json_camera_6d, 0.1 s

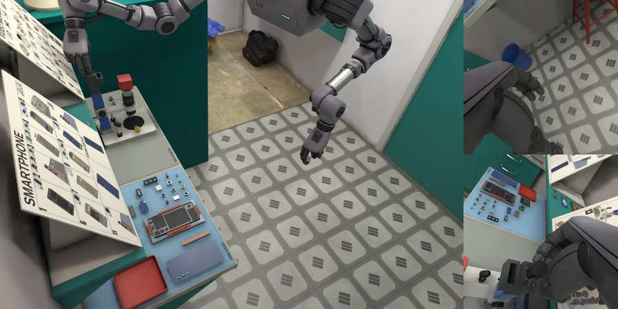R -515 -307 1179, -5 67 74, 16 73 -66, 21, tips 15 29 124, 22 65 125, 5 64 125, -12 41 58, -27 38 54. L 332 -6 1334, 27 53 80, 74 -65 18, 79, tips 15 0 124, 25 -93 125, 5 -94 126, -11 -40 66, -27 -38 59. Base. Camera 1857, 5 -68 -73
{"right": {"position": [-0.515, -0.307, 1.179], "rotation": [0.986, -0.084, 0.144, 0.159, 0.735, -0.659], "gripper": 0.021, "thumb": [0.015, 0.029, 0.124], "index": [0.022, 0.065, 0.125], "middle": [0.005, 0.064, 0.125], "ring": [-0.012, 0.041, 0.058], "little": [-0.027, 0.038, 0.054]}, "left": {"position": [0.332, -0.006, 1.334], "rotation": [-0.614, -0.550, 0.566, 0.743, -0.645, 0.179], "gripper": 0.079, "thumb": [0.015, 0.000, 0.124], "index": [0.025, -0.093, 0.125], "middle": [0.005, -0.094, 0.126], "ring": [-0.011, -0.040, 0.066], "little": [-0.027, -0.038, 0.059]}, "base": [0.000, 0.000, 0.000]}

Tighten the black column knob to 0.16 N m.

{"right": {"position": [-0.514, -0.307, 1.178], "rotation": [0.958, 0.241, -0.154, -0.281, 0.695, -0.662], "gripper": 0.006, "thumb": [0.017, 0.042, 0.120], "index": [0.021, 0.057, 0.123], "middle": [0.005, 0.059, 0.124], "ring": [-0.011, 0.041, 0.057], "little": [-0.027, 0.039, 0.052]}, "left": {"position": [0.332, -0.006, 1.335], "rotation": [-0.614, -0.550, 0.566, 0.743, -0.645, 0.179], "gripper": 0.079, "thumb": [0.015, 0.000, 0.124], "index": [0.025, -0.094, 0.125], "middle": [0.005, -0.094, 0.126], "ring": [-0.012, -0.041, 0.065], "little": [-0.027, -0.038, 0.060]}, "base": [0.000, 0.000, 0.000]}
